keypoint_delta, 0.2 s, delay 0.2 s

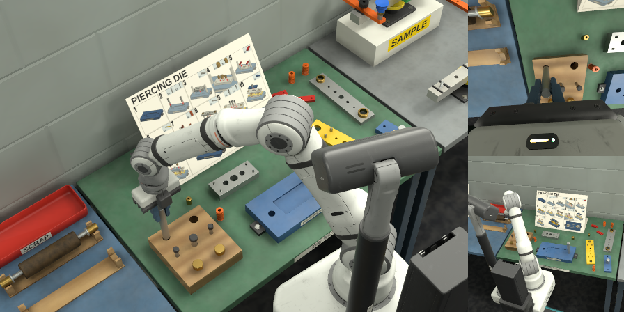R -250 1408 1009, 0 100 0, 79 0 62, 19. Base. Camera 1556, -4 76 65, 100 5 0

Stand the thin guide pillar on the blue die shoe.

R569442519506501505492501494 B500500500
